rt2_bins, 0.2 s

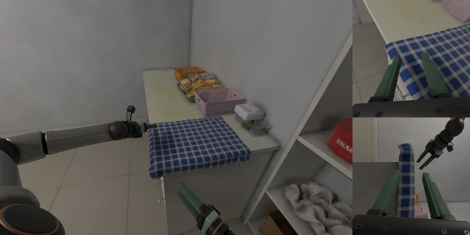R 371 186 741, 31 95 2, 8 -5 100, 44. L 548 471 800, 86 12 -50, 29 -92 27, 40. Head 32 33. Camera 115 47 1237, 71 45 -54, 53 -85 0

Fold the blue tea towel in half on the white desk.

0 128 128 128 128 128 128 115 126 133 128 114 121 137 128 128 128
